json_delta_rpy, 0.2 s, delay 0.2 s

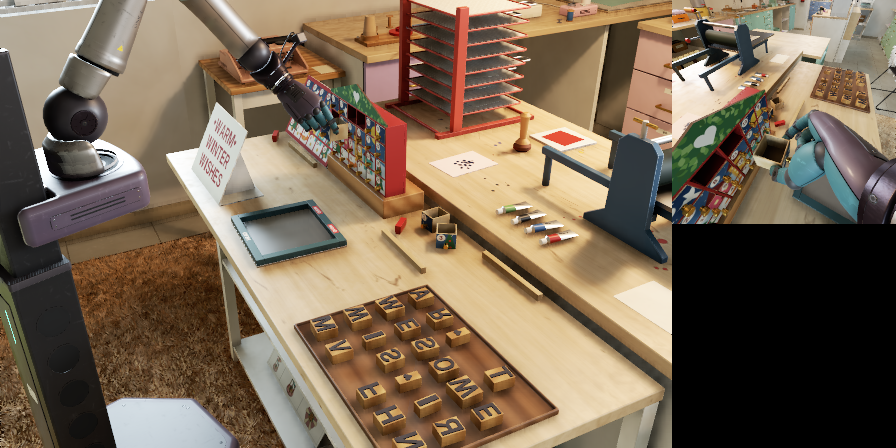R 595 -117 211, 55 -8 -83, -20 -98 -3, 25, tips 15 19 124, 15 73 125, 6 45 62, -10 42 56, -22 42 51. Base. Camera -396 -1256 788, 58 66 -49, 74 -67 -3

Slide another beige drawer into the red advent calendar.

{"arm": {"position": {"x": 14.2, "y": -2.2, "z": 0.2}, "rotation": {"roll": -0.1, "pitch": -0.5, "yaw": -0.6}, "grip": 0.10}}
